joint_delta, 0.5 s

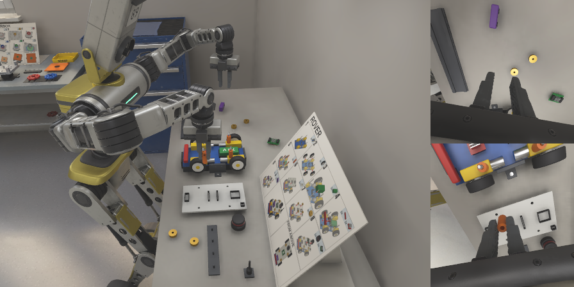R joints 116 26 -106 108 -68 80 -27, 383 -64 139, 0 -1 -100, 97 24 0, 14. L joints 114 83 -92 119 104 -108 -51, 330 360 181, 0 0 -100, 100 1 0, 26. Torso joints 371. Base. Camera 665 -789 753, -26 76 -59, 95 30 -3

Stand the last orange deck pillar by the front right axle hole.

R516301554423551488622486 L500501500500500501500500 B500500500
